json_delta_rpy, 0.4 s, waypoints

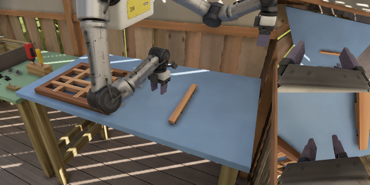R 193 -32 927, 0 0 -100, 97 -24 0, 44. L 583 188 1147, 0 0 -100, 0 -100 0, 94. Camera 559 -872 1465, -42 74 -52, 88 47 -5

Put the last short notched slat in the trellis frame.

{"right": {"position": {"x": 95.9, "y": 15.3, "z": -7.2}, "rotation": {"roll": 0.2, "pitch": -0.1, "yaw": 13.3}}, "left": {"position": {"x": -0.1, "y": -0.1, "z": 0.0}}}
